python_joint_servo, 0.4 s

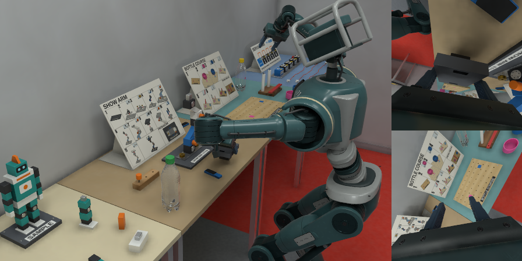R joints 124 74 -82 104 -100 106 78, 440 -443 405, 52 -25 -82, -74 -61 -29, 58. L joints 95 45 -115 115 103 -32 -29, 406 48 72, 5 -64 -77, 100 8 0, 80. Torso joints 274. Base. Camera -256 1430 861, 46 -78 -42, -86 -51 0
right.servo_j([2.170, 1.295, -1.432, 1.810, -1.744, 1.853, 1.359])
right.gripper.move(0.058)
left.servo_j([1.657, 0.791, -2.006, 2.002, 1.804, -0.556, -0.506])
left.gripper.move(0.080)
torso.move(0.274)
base.move(0.000, 0.000, 0.000)

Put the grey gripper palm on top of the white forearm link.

left.servo_j([1.664, 0.794, -1.999, 2.008, 1.809, -0.565, -0.503])
left.gripper.move(0.070)
